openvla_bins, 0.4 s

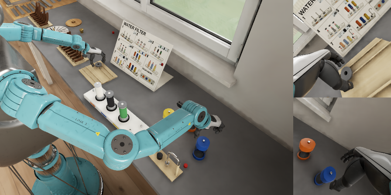R 249 148 897, -1 68 73, 94 -24 23, 78, tips 15 1 124, 23 93 125, 7 93 126. L -330 -237 1471, 0 69 73, -77 47 -44, 64, tips 15 -7 124, 24 -86 125, 6 -86 126. Base. Camera 948, 0 -68 -73

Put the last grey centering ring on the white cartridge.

128 128 128 128 128 128 206 128 128 128 128 128 128 128 128 128 128 132 133 129 127 129 170 128 128 128 128 128 128 128 128 128 128 128 128
